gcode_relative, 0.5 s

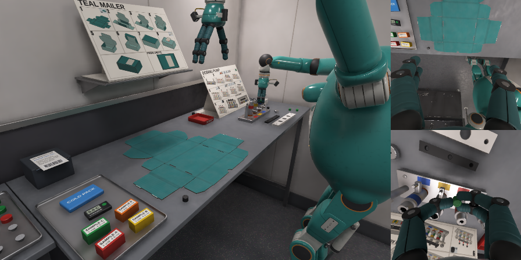R 473 -244 100, 0 -2 -100, -31 95 -2, 4, tips 0 -12 129, 12 9 131, -12 8 131. L 396 378 398, 1 1 -100, 0 -100 -1, 126, tips 0 75 145, 12 -74 147, -12 -74 147. Base. Camera -34 1007 461, 57 -72 -38, -78 -62 0

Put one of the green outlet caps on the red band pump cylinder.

T1 G91 G1 X11.4 Y22.5 Z5.8 A0.0 B0.1 C-6.7 S0.0
T1 M100 (index) 0.0 0.1 -1.2
T1 M100 (middle) 0.0 -1.0 -0.2
